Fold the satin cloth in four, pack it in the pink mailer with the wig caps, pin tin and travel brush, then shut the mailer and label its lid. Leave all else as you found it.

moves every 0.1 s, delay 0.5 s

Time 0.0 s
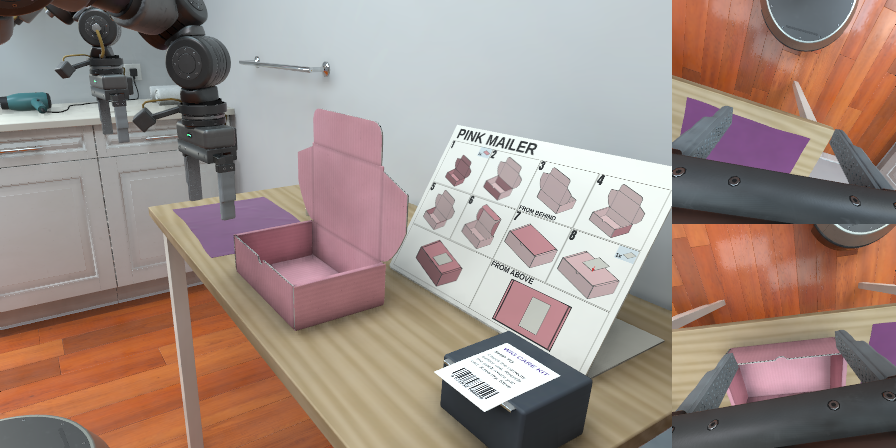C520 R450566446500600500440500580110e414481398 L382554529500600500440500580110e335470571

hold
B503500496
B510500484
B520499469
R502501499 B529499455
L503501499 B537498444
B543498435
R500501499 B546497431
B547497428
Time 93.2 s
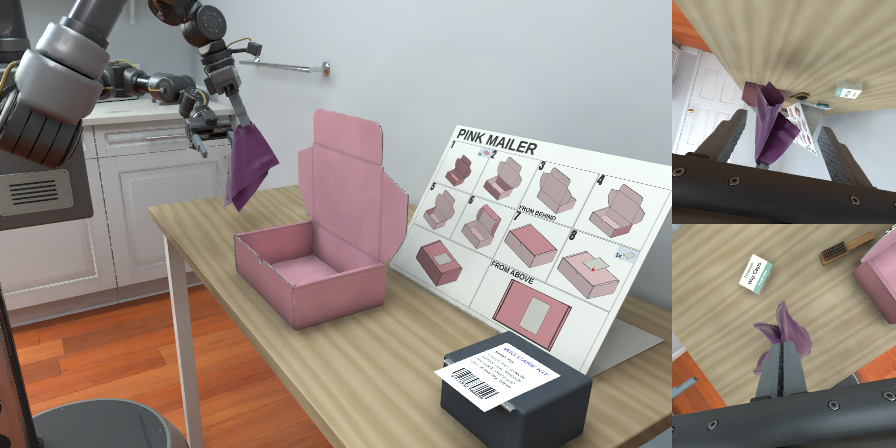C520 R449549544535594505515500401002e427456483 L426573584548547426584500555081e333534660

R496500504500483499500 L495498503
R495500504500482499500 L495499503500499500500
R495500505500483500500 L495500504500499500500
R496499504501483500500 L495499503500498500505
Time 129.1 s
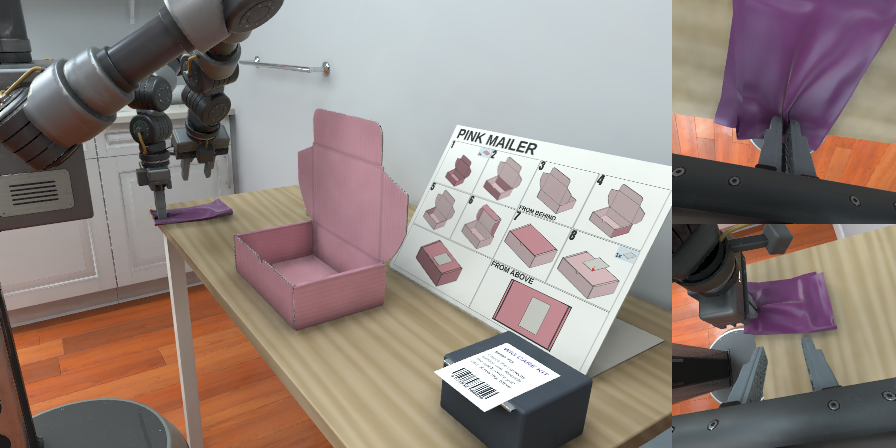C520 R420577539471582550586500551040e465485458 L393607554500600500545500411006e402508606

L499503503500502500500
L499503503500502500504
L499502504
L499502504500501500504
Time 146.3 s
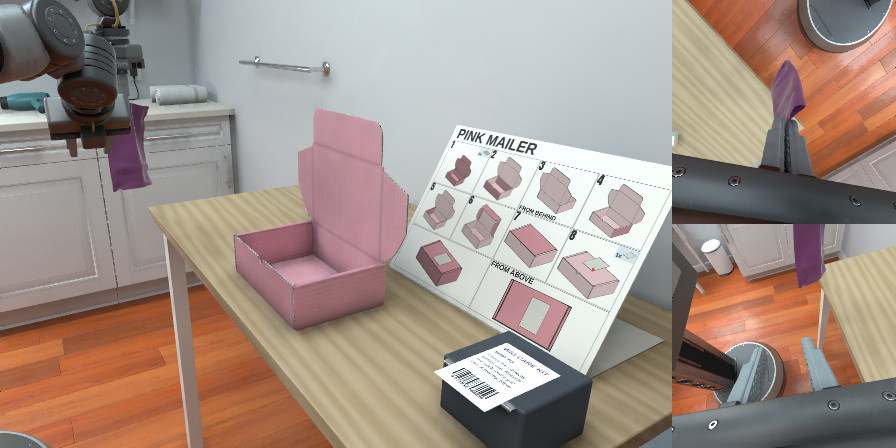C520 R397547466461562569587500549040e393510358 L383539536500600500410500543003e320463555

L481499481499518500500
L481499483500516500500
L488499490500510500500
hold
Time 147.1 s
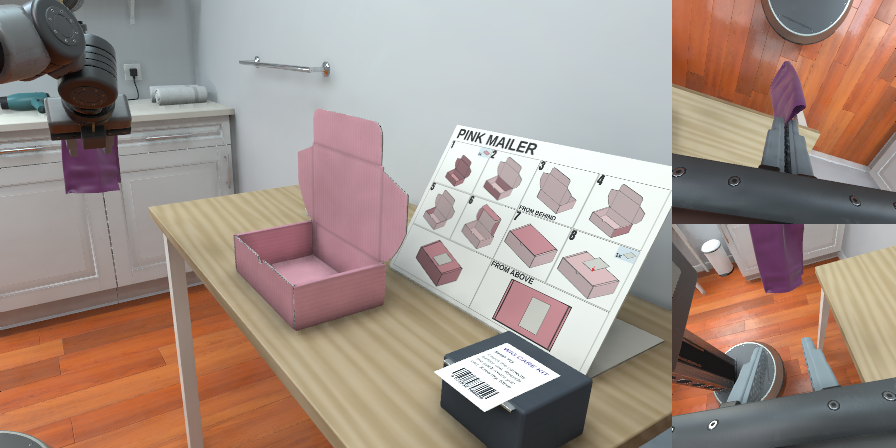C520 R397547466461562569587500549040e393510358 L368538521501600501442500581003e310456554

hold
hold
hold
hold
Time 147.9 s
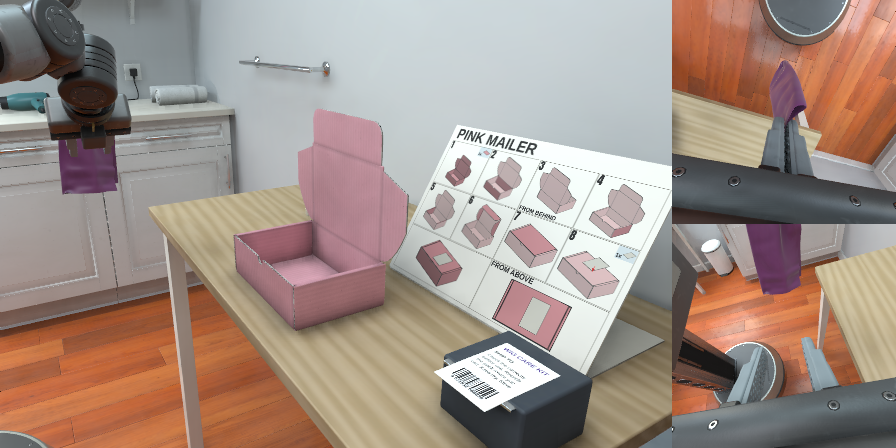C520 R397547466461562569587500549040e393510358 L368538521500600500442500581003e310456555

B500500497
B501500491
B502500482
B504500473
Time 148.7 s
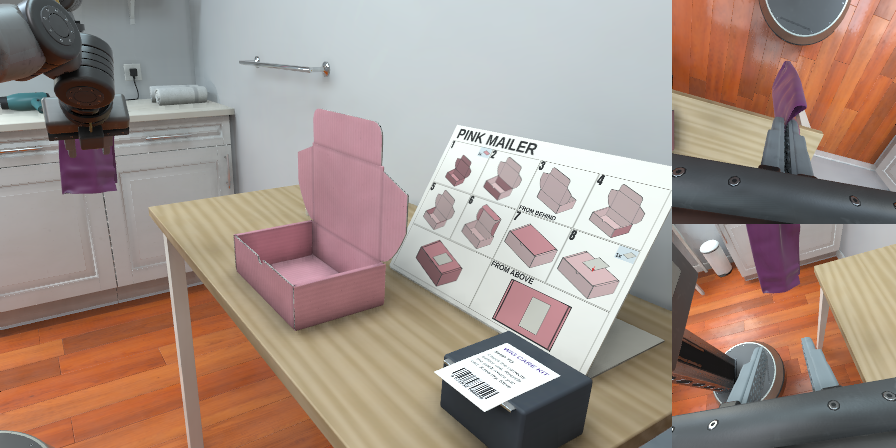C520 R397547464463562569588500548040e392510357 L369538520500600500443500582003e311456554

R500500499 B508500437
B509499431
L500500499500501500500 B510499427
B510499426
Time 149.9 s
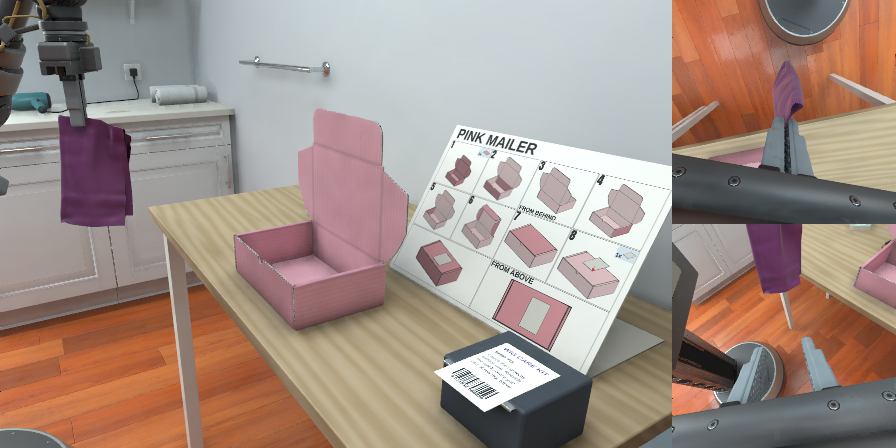C520 R388547406504562579600500495040e331510317 L393538467500600500496500600003e360457529

B509499430
R500499501 B509499434
B508499440
B507499446
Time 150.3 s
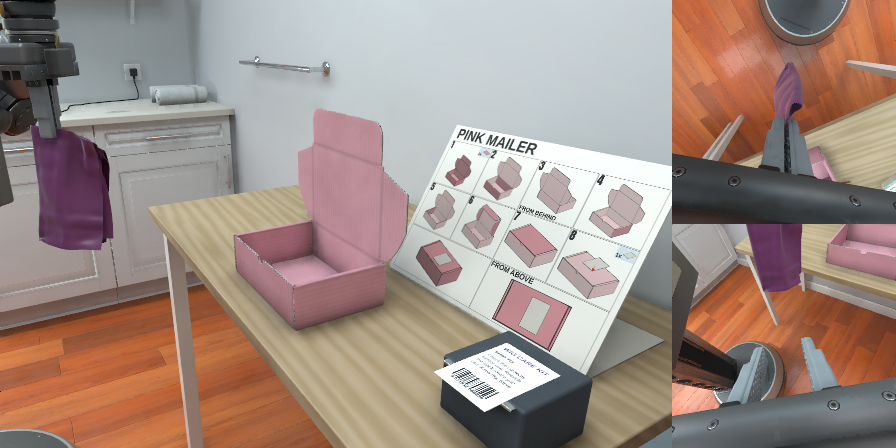C520 R371548380526562575595500468040e288510311 L393538438500600500523500597003e380457504

B506499453
B505500461
B504500467
R501500501 L501500501 B503500475
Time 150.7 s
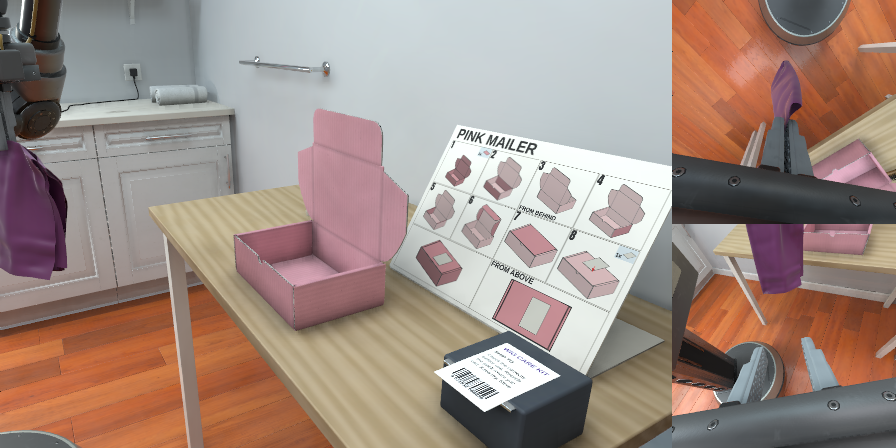C520 R357547366539562569587500451040e266510313 L389538420500600500540500592003e387457489

R501500501 B502500484
L501500502500499500500 B501500493
B505500498
R501500501 B513500500
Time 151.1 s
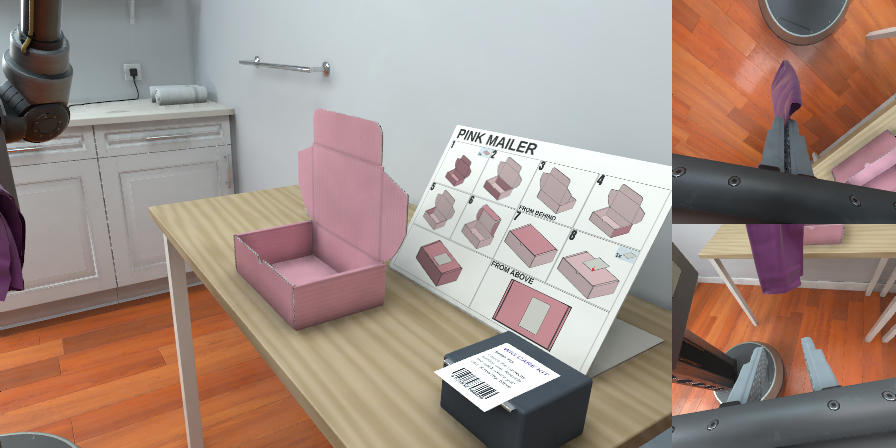C520 R345547358548561563580500440040e246510317 L384538406500600500552500585003e391457474

B524500501
B534500501
L503501497 B543500501
B551500501
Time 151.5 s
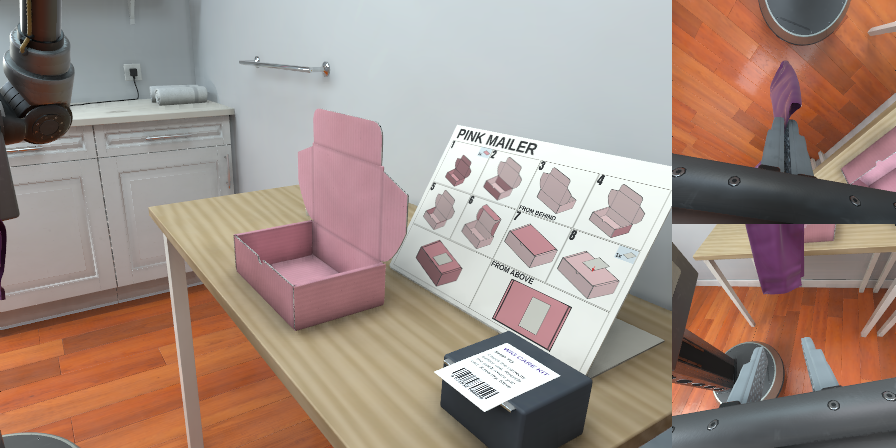C520 R341547356550562561577500437040e240510320 L382538403500600500555500584003e393457468

B558500501
B563500500
B566500500
B567500499
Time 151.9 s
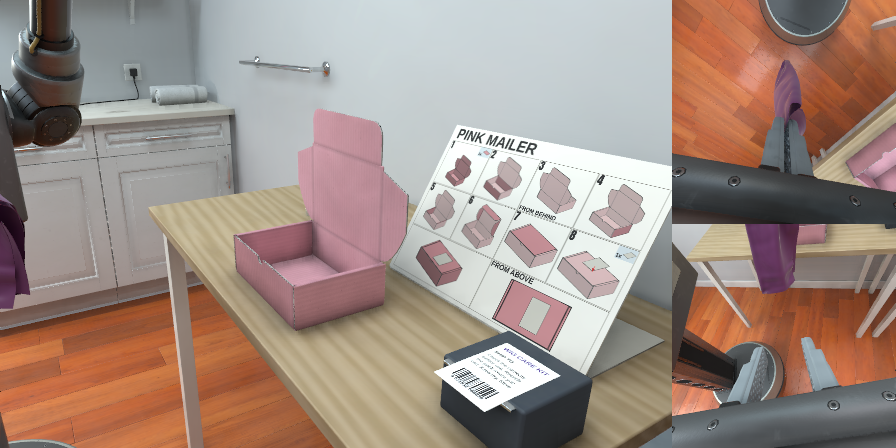C520 R352547347550562561577500436040e250510311 L393538393500600500555500583003e404456459

B567500499
B565500499
B560500499
B554500499
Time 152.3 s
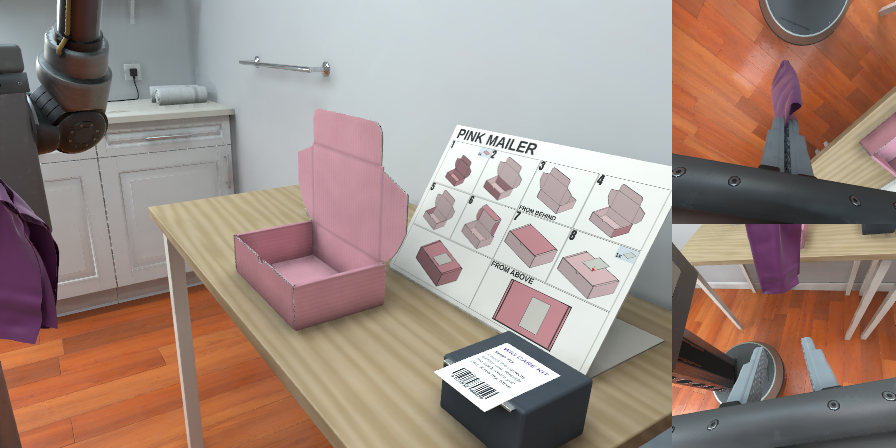C520 R370547332550562561577500436040e265510298 L411537379500600500555500583003e419456447

B546500499
B537500500
B527500500
B517500500
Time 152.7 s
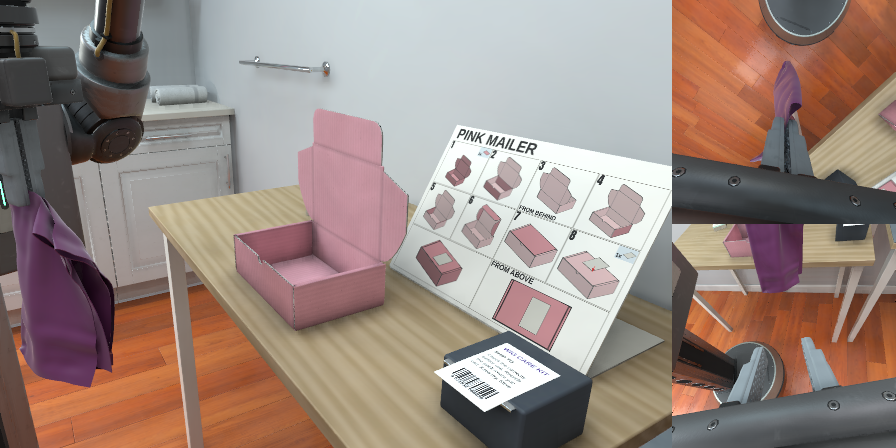C520 R395548311550562561577500436040e292510276 L435538358500600500555500583003e446456424

hold
B501500504
B501500512
B503500522
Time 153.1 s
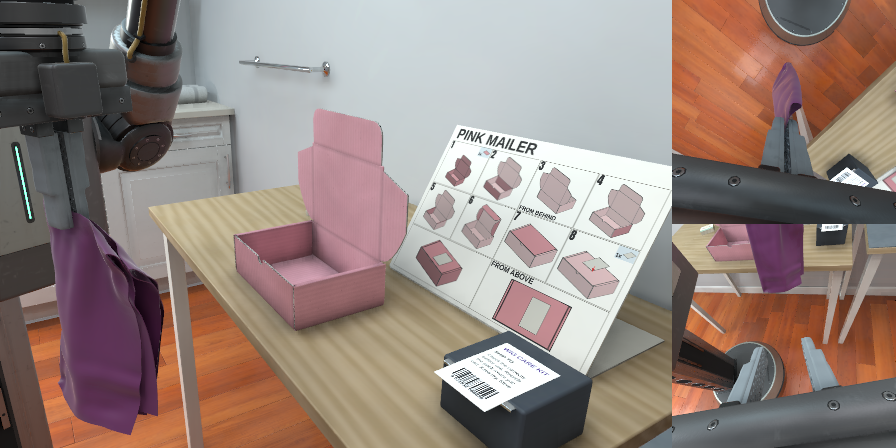C520 R407548301550562561577500436040e302510267 L447538348500600500555500583003e457456415

B504500530
R503500500 L503501500 B505500538
B506500546
R500499502 B507500553
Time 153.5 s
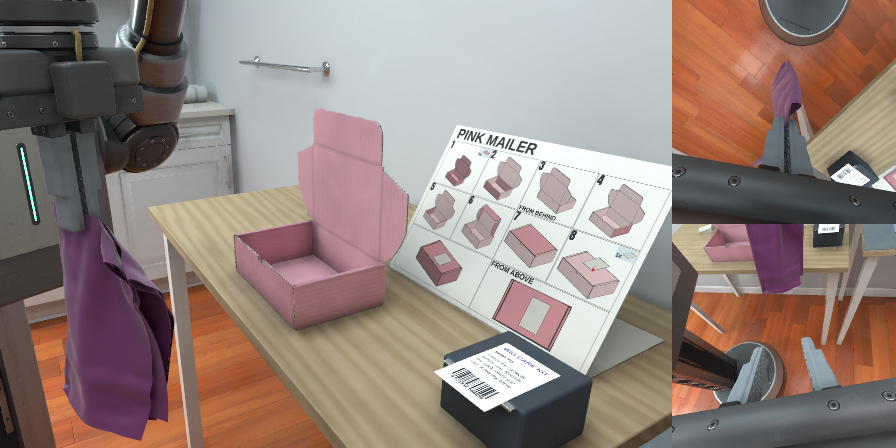C520 R409547300550561561578500437040e307510264 L450537347500600500555500584003e460456413

R501500501 B508500561
B509501567
B510501572
L501500502 B510501574
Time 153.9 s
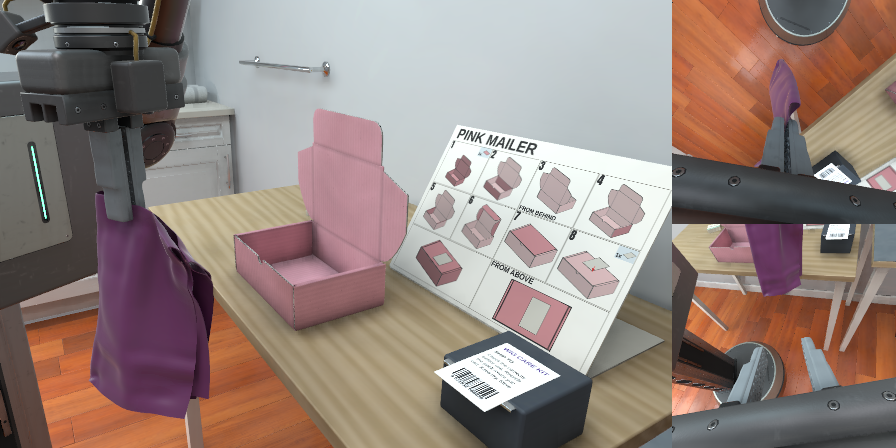C520 R422547303544562566583500445040e321510258 L457538354500600500546500589003e461456420

B510501577
B511501580
B511501583
R501500501 B511501582
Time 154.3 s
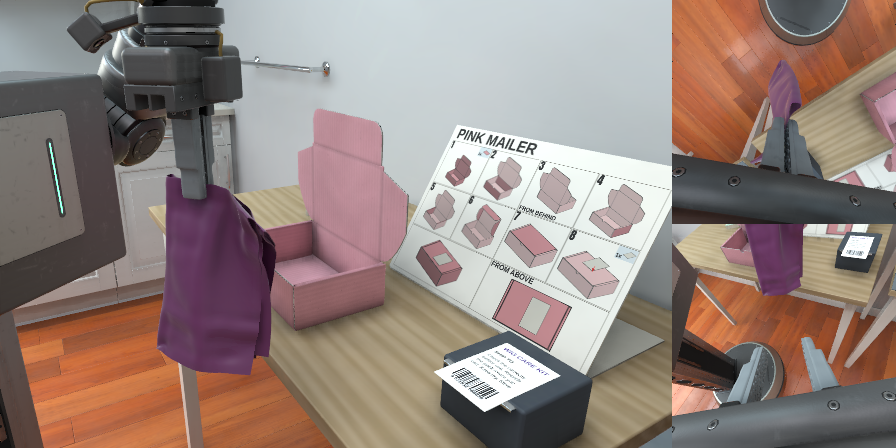C520 R444547314530561573592500462040e352510250 L469538370500600500528500596003e460456434

B511501582
B511501580
B511501578
B510501574
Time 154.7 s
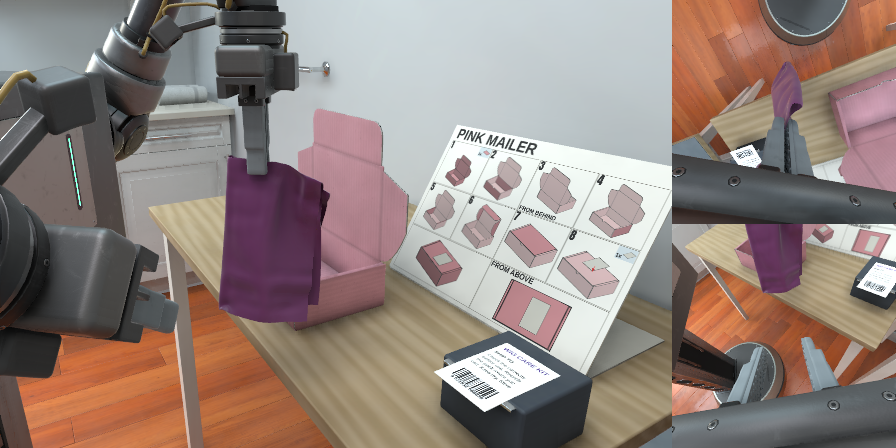C520 R471547335510562578599500488040e404509250 L481538396500600500502500600003e454456458

B509501570
B509501565
B508501560
B507501554
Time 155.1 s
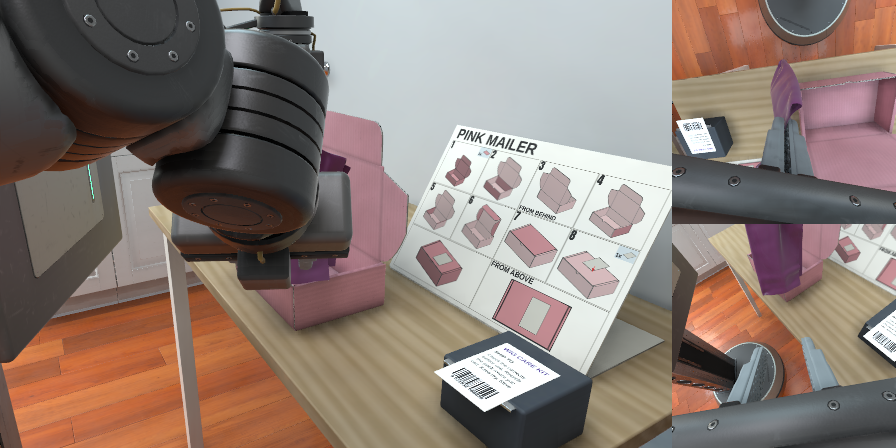C520 R491547360491562578599500512040e446509261 L485538421500600500478500597003e444456475

B506501546
B505500538
R499500499 L500500499 B504500530
R499500498 B503500522
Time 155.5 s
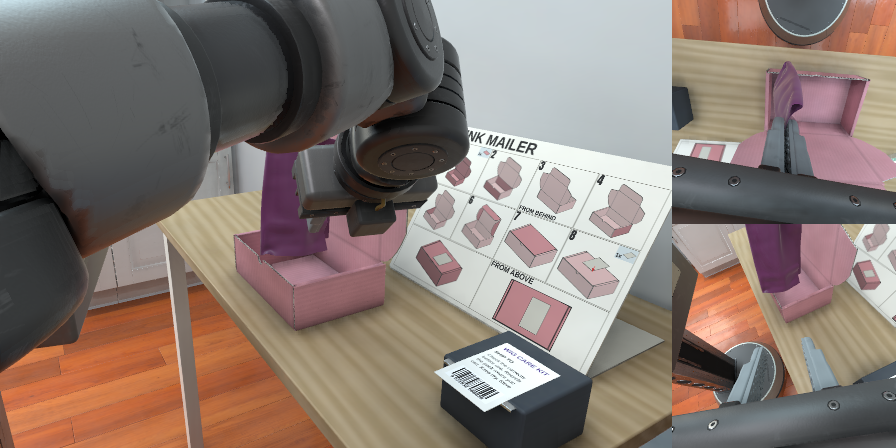C520 R501547381477562575596500530040e471509273 L484538440500600500461500592003e436456484

B502500513
R500499499 L500500499 B501500505
hold
hold
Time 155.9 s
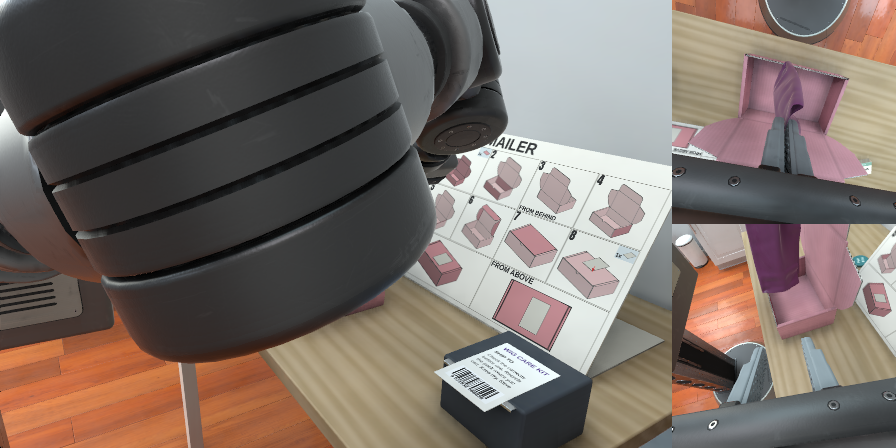C520 R506547398466562571590500543040e495509290 L481538455500600500448500585003e425456492

hold
hold
hold
hold
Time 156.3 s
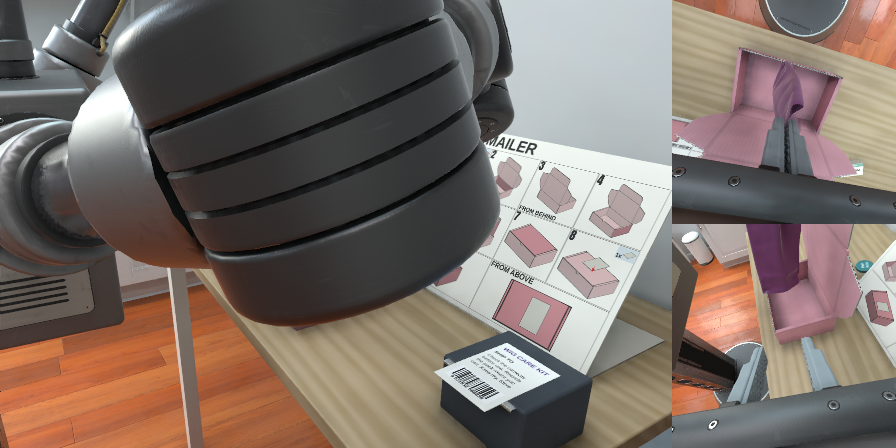C520 R506547401465562570589500545040e498510293 L480538457500600500446500584003e424457493

hold
hold
hold
hold
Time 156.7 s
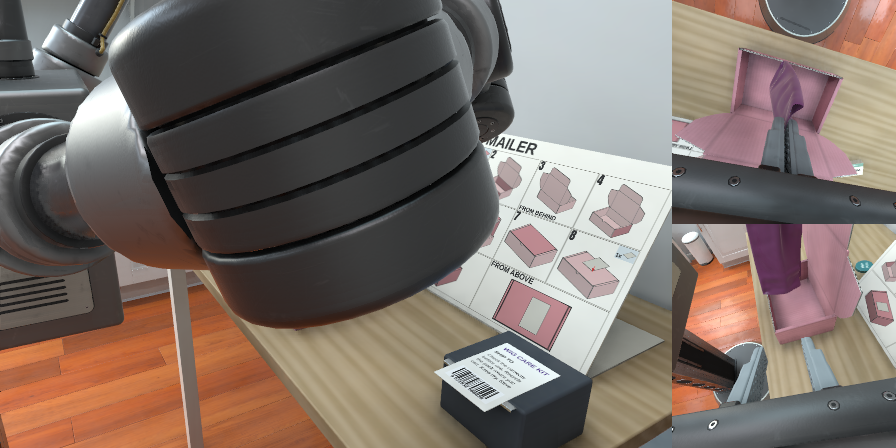C520 R506547401465562570589500545040e498510293 L480538457500600500446500584003e424457493

hold
hold
hold
hold
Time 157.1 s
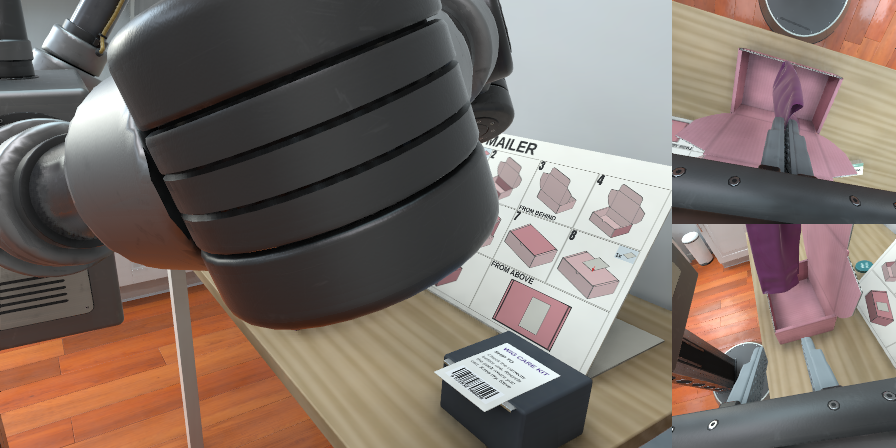C520 R506547401465562570589500545040e498510293 L480538457500600500446500584003e424457493

hold
hold
hold
hold
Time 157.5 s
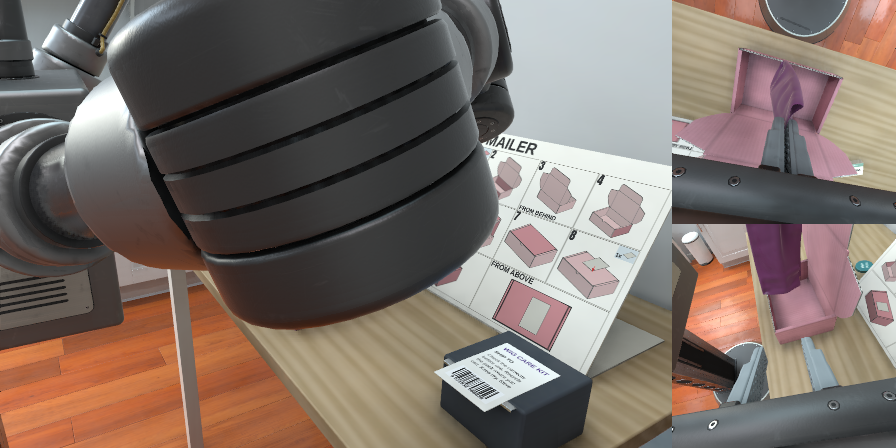C520 R506547401465562570589500545040e498510293 L480538457500600500446500584003e424457493

hold
hold
hold
hold
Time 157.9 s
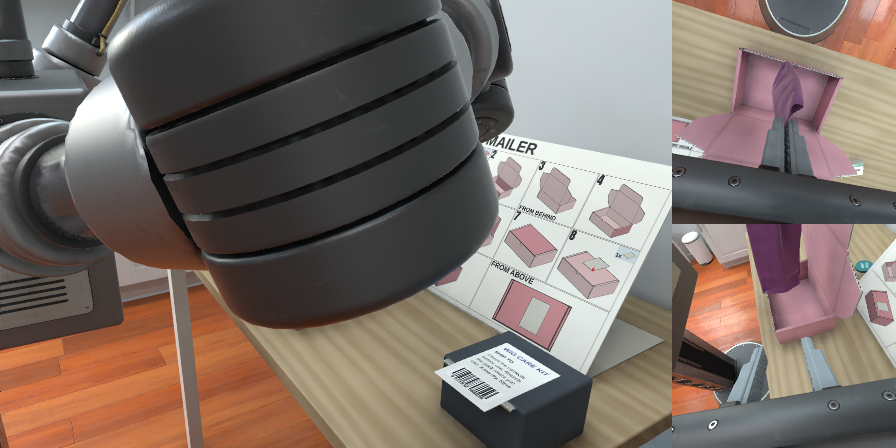C520 R506547401465562570589500545040e498510293 L480538457500600500446500584003e424457493

hold
hold
hold
hold
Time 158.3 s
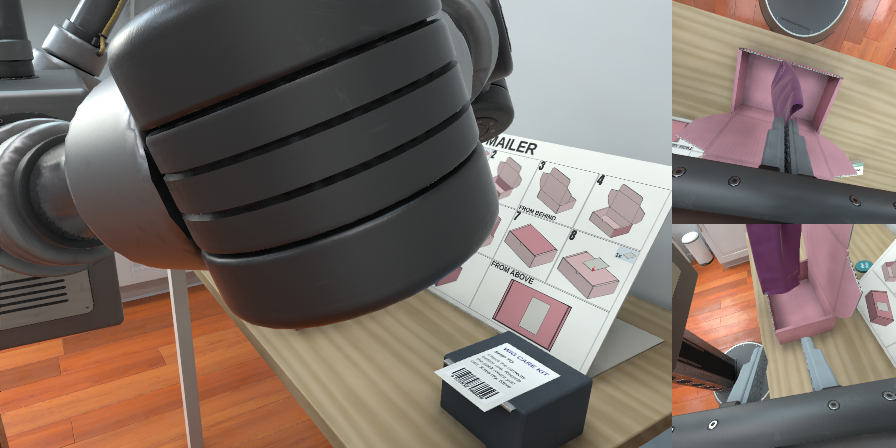C520 R506547401465562570589500545040e498510293 L480538457500600500446500584003e424457493

hold
hold
hold
L506502497
L513505493
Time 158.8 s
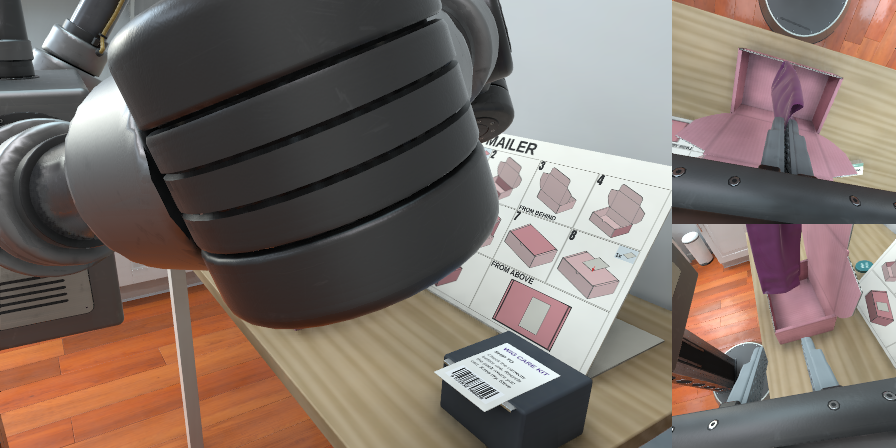C520 R506547401465562570589500545040e498510293 L480538457500600500446500584003e424457493

L516508491500501500500
L516509490
L514509490
L511510489
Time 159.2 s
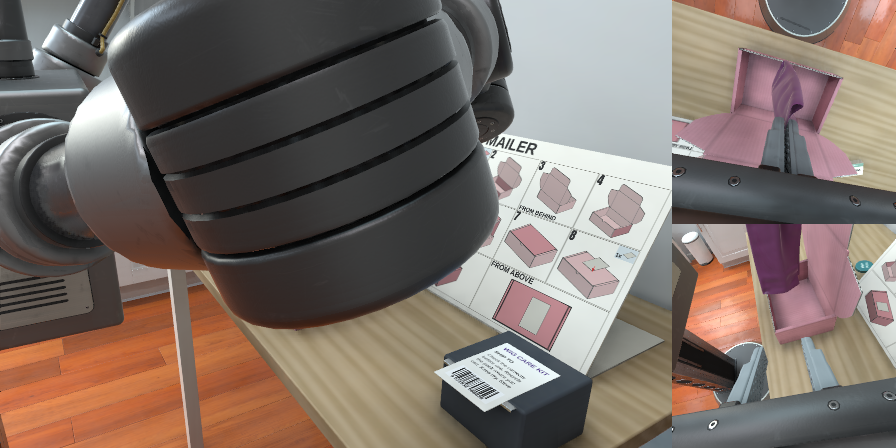C520 R506547401465562570589500545040e498510293 L480538457500600500446500584003e424457493

L510513488
L510515487500501500500
L509518486
L509519486
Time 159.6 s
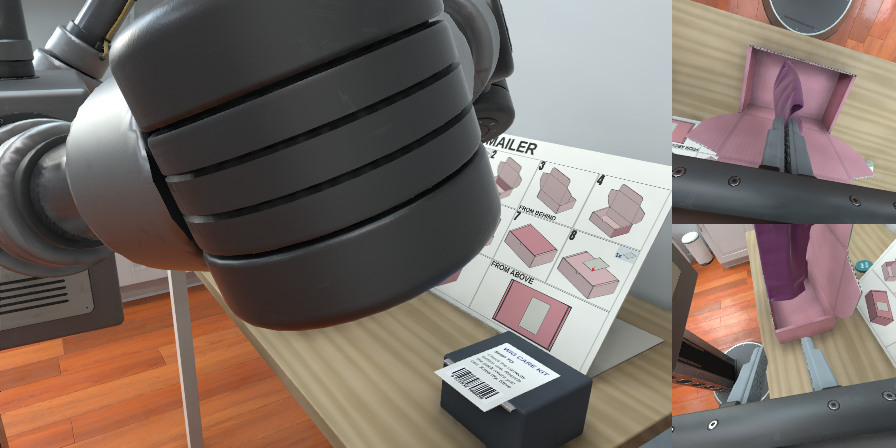C520 R507547401465562570589500545040e498510293 L487541452500600500447500585003e430460487

L508520486
L506520488
L505521491
L503519495
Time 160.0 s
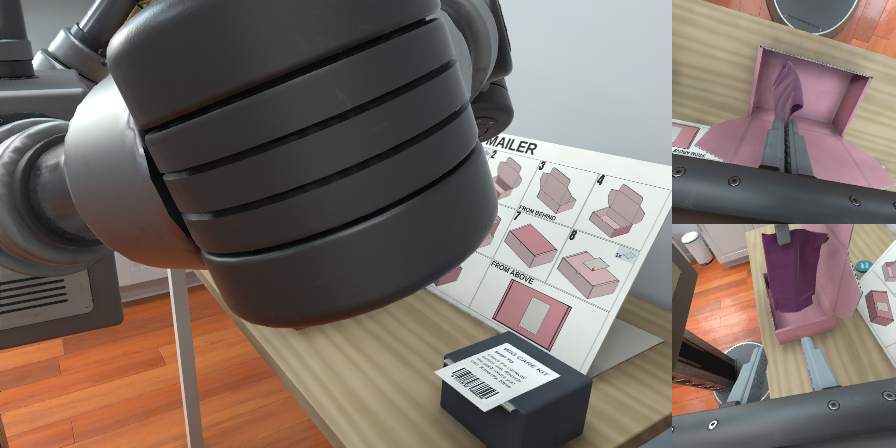C520 R506547401465562570589500545040e498510293 L491548447500600500447500585003e436464483

L502511498
hold
L500500500
L499500500
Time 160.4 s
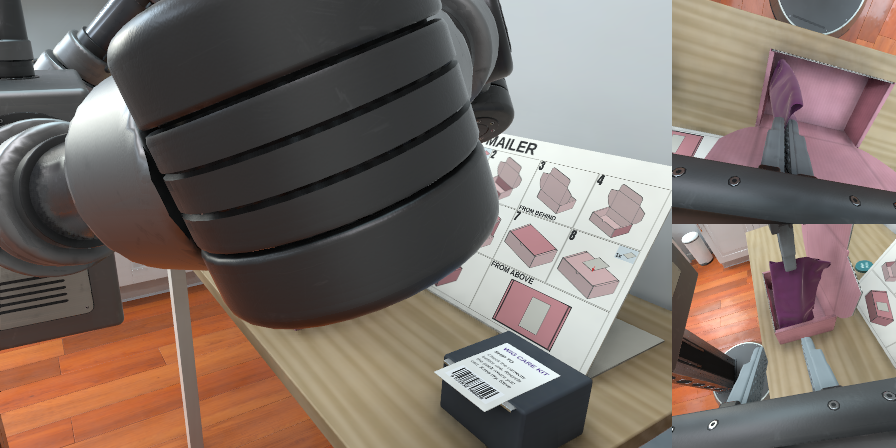C520 R506547401465562570589500545040e498510293 L494556442500600500447500585003e442469480

hold
hold
hold
hold
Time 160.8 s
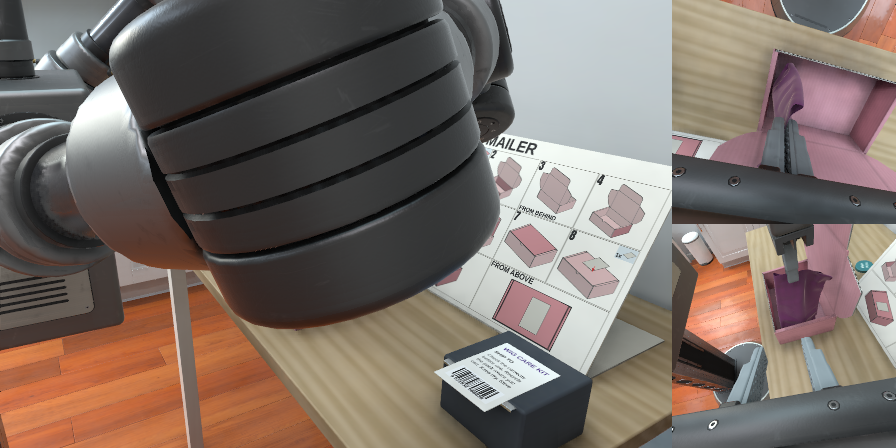C520 R506547401465562570589500545040e498510293 L495559441500600500447500585003e444470479

hold
hold
hold
hold
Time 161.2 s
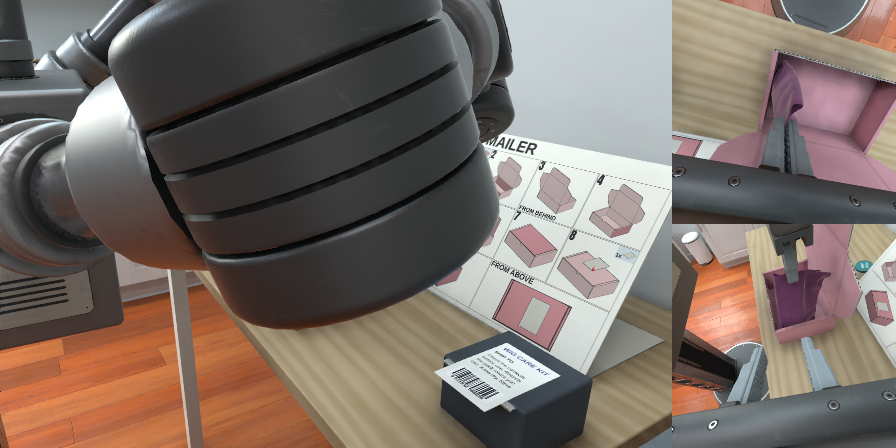C520 R506547401465562570589500545040e498510293 L495559441500600500447500585003e444470480

hold
hold
hold
hold
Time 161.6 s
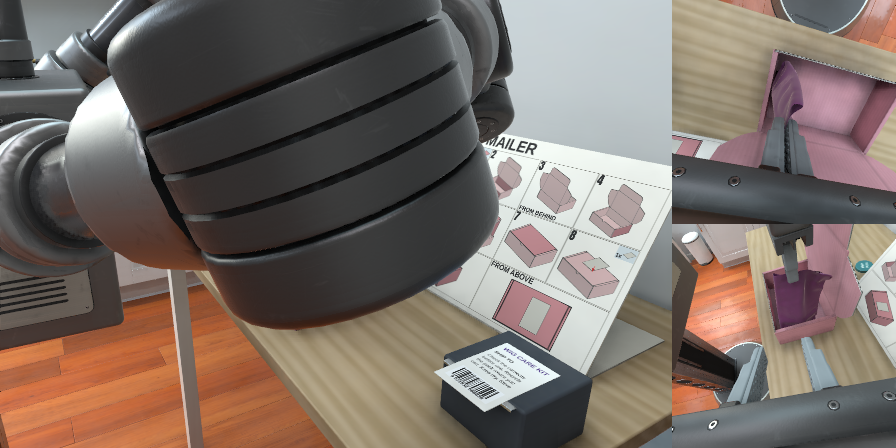C520 R506547401465562570589500545040e498510293 L495559441500600500447500585003e444470480

hold
hold
hold
hold
hold
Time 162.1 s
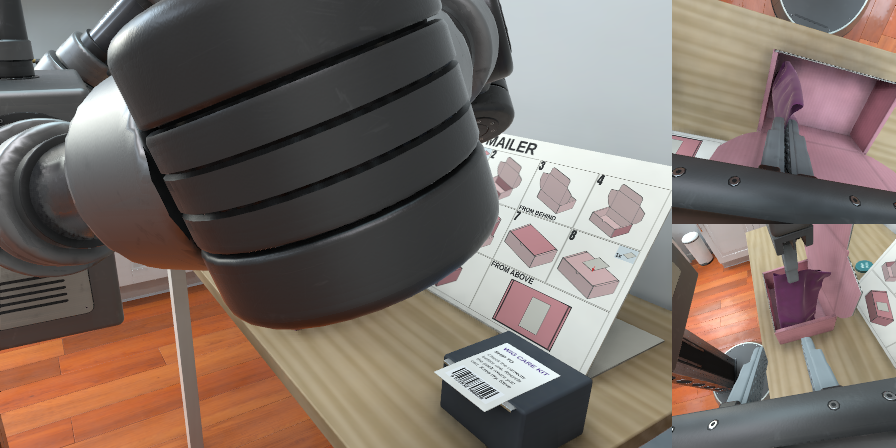C520 R506547401465562570589500545040e498510293 L495559441500600500447500585003e444470480

L499506501
L499513501
L498517502
L498517503
L497516505
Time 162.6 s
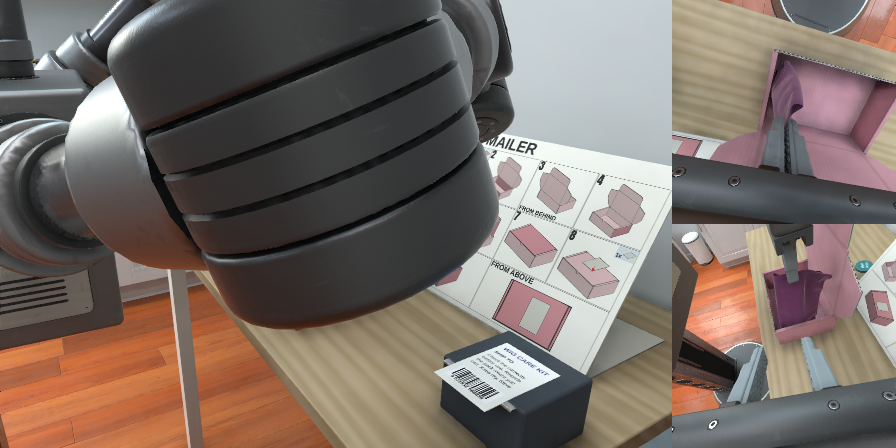C520 R506547401465562570589500545040e498510293 L495559441500600500447500585003e444470480

L497516506
L495516509
L492516512
L491516515
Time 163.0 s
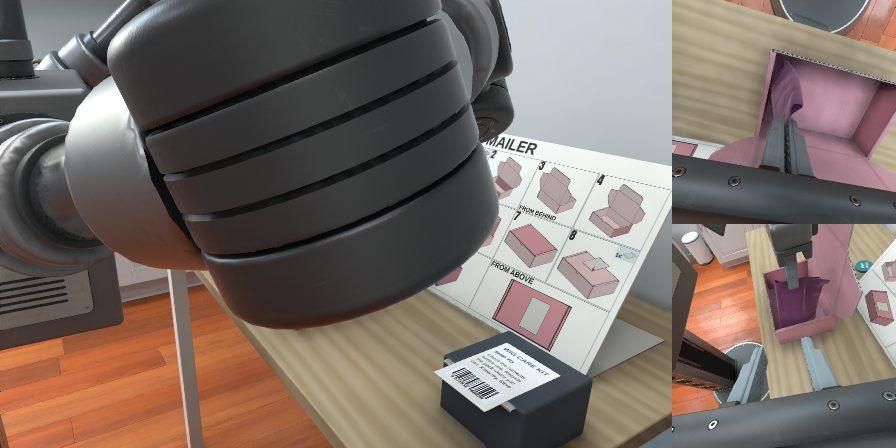C520 R506547401465562570589500545040e498510293 L494565442500600500447500585003e446472481

L490516516
L489516517
L488516518
L488516519
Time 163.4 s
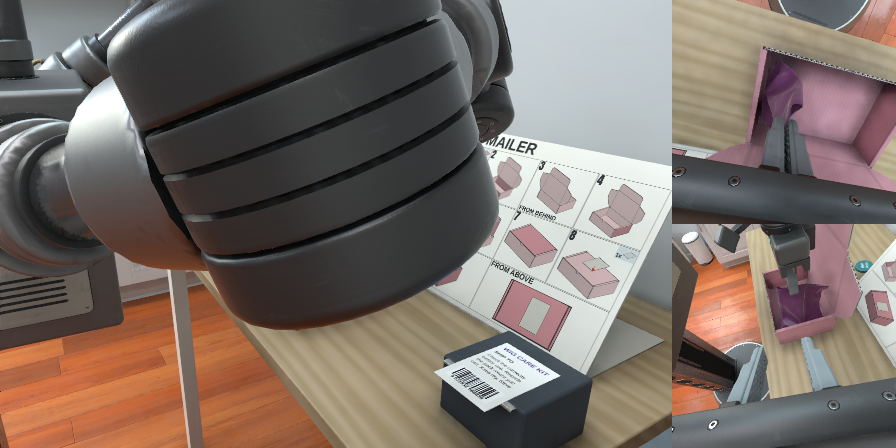C520 R506547401465562571589500545040e498510293 L493571445500600500447500585003e448475484

L489517519
L490517518
L490516516
L491516515
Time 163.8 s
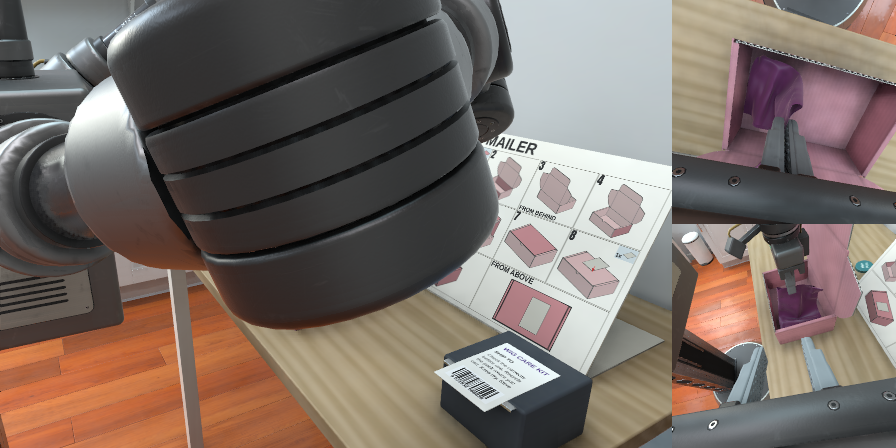C520 R506547401465562571589500545040e498510293 L488578452500600500447500585003e448477491

L491517515
L491517516
L492518517
L491518516
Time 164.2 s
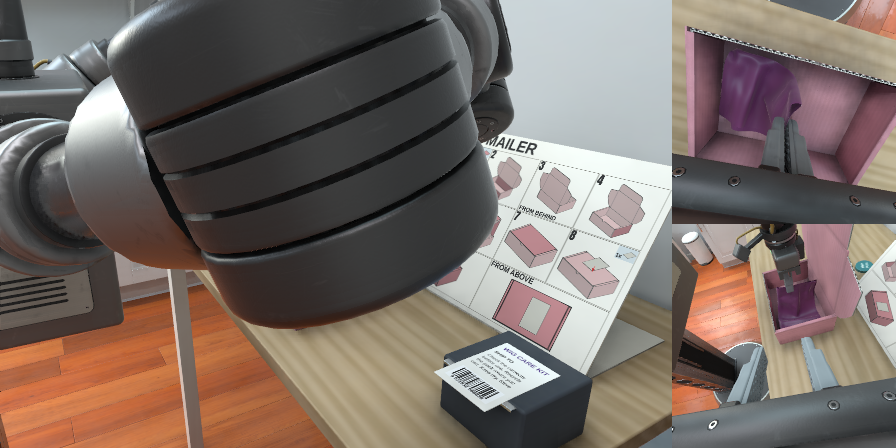C520 R506547401465562570589500545040e498510293 L484585459500600500447500585003e448480498

L491516515
L491515514
L492514513
L492513512
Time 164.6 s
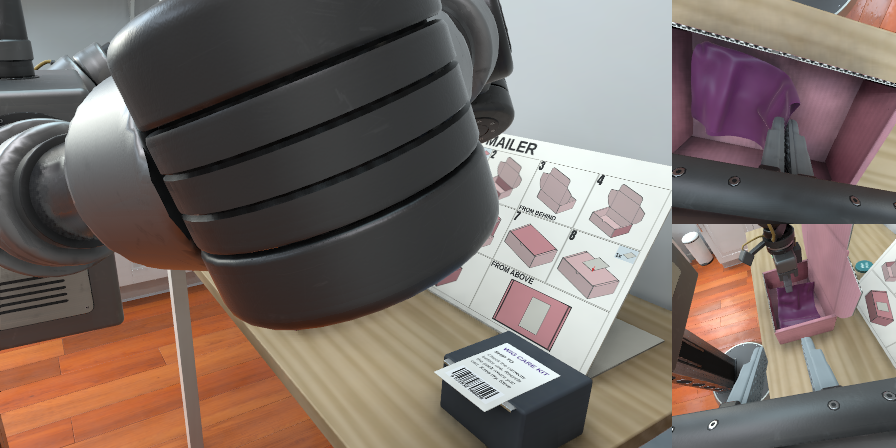C520 R506547401465562571589500545040e498510293 L480593467500600500447500585003e449485506

L493511510
L495509509e499503505
L495508508
L496506507
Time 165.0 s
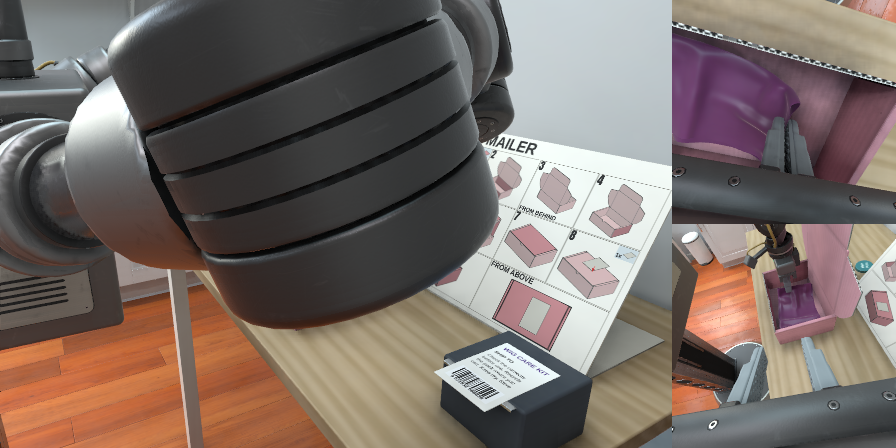C520 R506547401465562571589500545040e498510293 L476600472500600500447500585003e449489511

L497505506
hold
hold
hold
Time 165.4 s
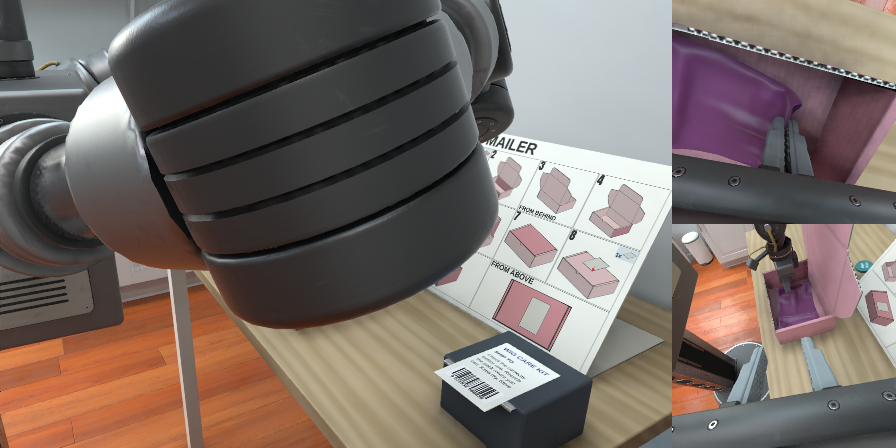C520 R506547401465562570589500545040e498510293 L474604476500600500447500585003e449491513

L500500500500500500505
L499500501500500500508
L499499501
L499499501500500500505
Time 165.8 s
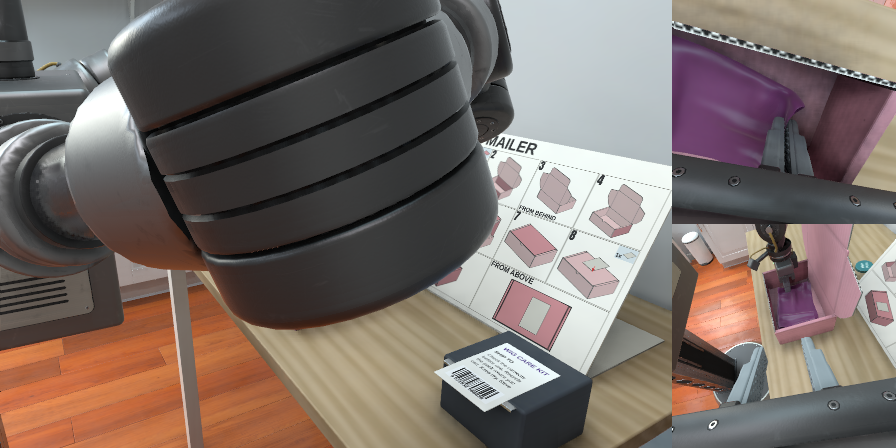C520 R506547401465562570589500545040e498510293 L473605478500600500447500585003e449492515

L499498501
L499498501
L500495500
L500491500
L499485500
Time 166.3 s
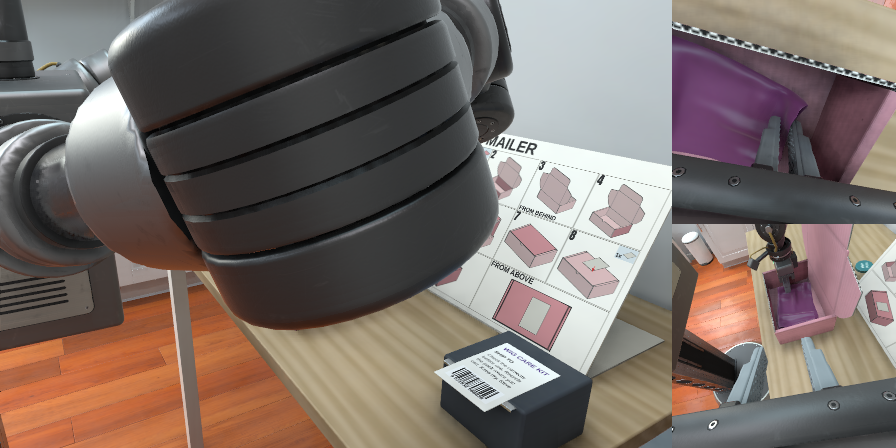C520 R506547401465562570589500545040e498510293 L473605478500600500447500585016e449492515

L499480500500499500505
L498472499500496500500
L496466498500492500508
L495464499500490500500
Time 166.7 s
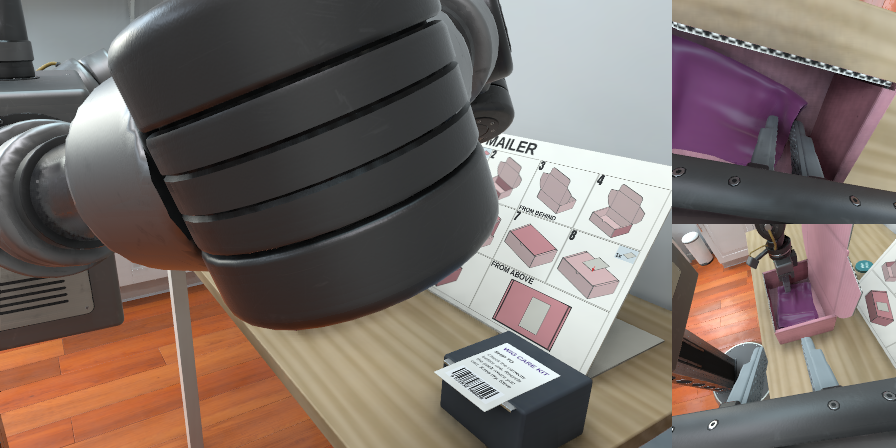C520 R506547401465562570589500545040e498510293 L473604478500600500447500585016e448491516

L494467501500490500509e479476500
L492475509500487501500
L489482518501483501509
L483486529501480501500
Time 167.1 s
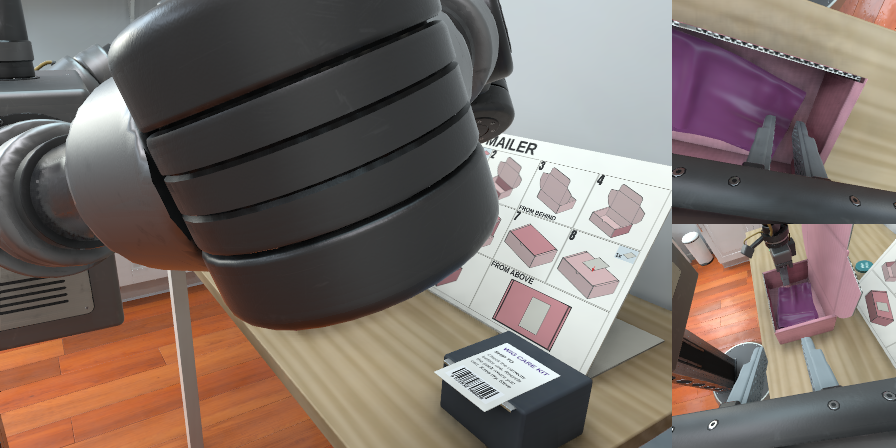C520 R506547401465562570589500545040e498510293 L472594478500600500444500583025e444485516

L479487537501480500509
L475489543501480500500e465502537
L474492546501480500508e463507539
L476495545501480501500e466514539
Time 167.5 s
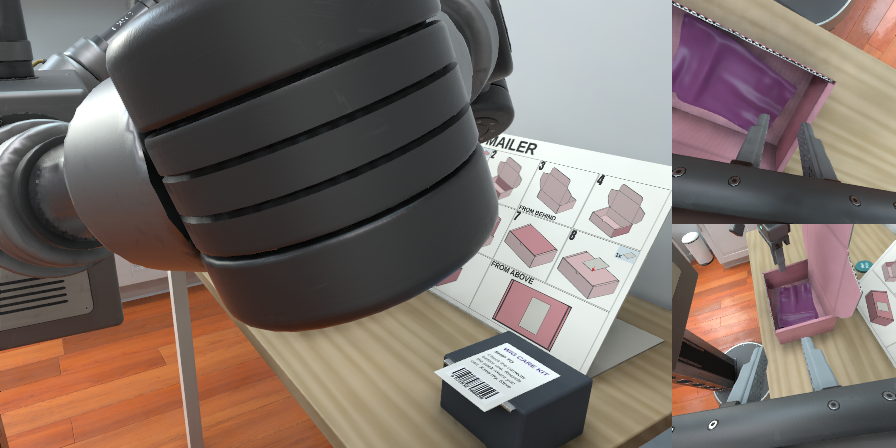C520 R506547401465561571589500545040e498510293 L469582480500600500430500572040e435476517

L481497543502480501507e470515533
L488499542502480501500e476515527
L494501543503481500506e481518524
L501502548503481501500
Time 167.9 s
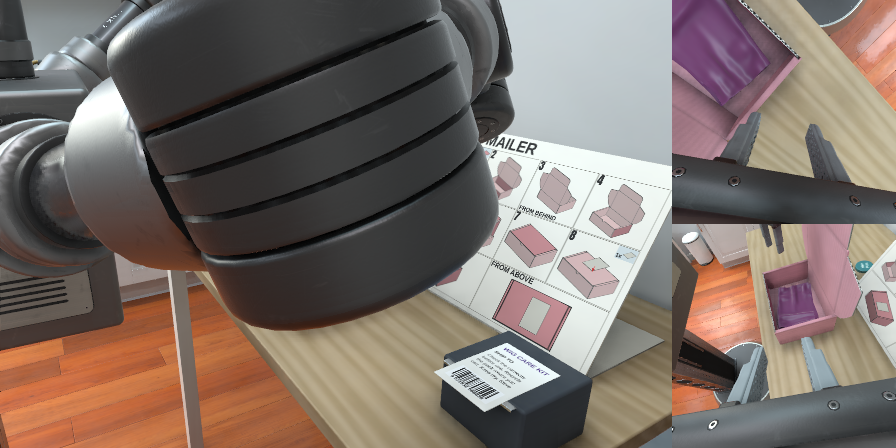C520 R506547401465561571589500545040e498510293 L460577496500600502413499549058e422474528

L507502552502480501506
L513503552502480500500
L517505549503481500507
L522505544503480500500
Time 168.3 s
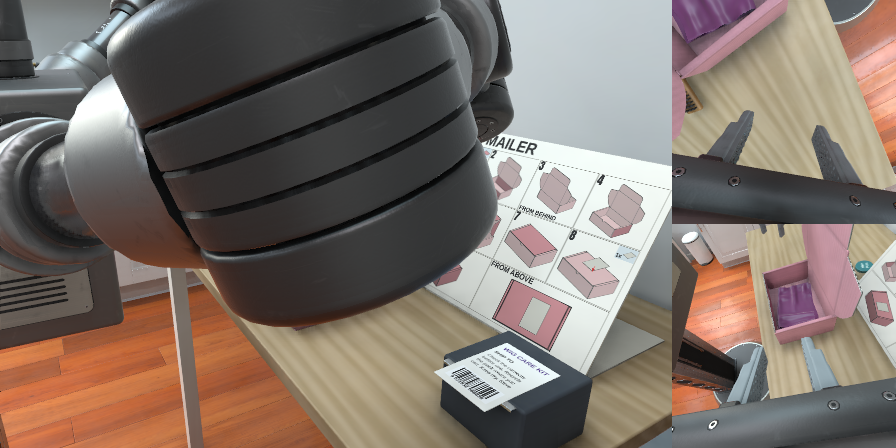C520 R506547401465562571589500545040e498509293 L453576516498600503402498518073e407482546

L525505538503480500500
L527506529503481500500
L527507523503481500500
L528508519503481500500
